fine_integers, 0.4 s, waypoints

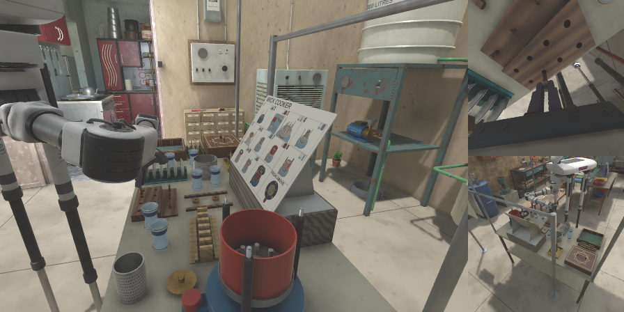R 373 234 82, -26 0 -97, 3 -100 -1, 9. Base. Camera 885 -407 471, -24 91 -35, 97 26 2
37302,23378,8203,-31133,-509,4041,899,0,0,0

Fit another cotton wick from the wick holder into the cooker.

48257,15666,16707,-31171,-814,4087,0,-1,11,3
